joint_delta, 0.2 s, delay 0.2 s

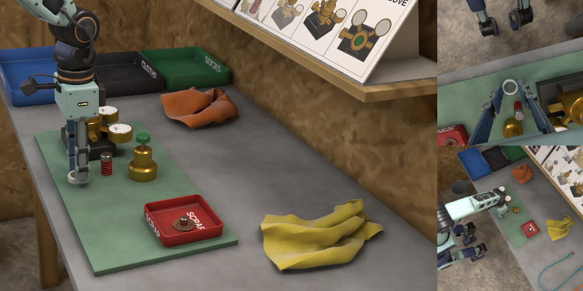R joints 44 36 46 111 -35 48 22, 478 -60 39, -1 0 -100, 1 100 0, 39. Torso joints 305. Camera 229 -1071 609, 43 79 -44, 89 -45 7

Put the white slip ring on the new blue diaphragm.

R500500500500500500500492
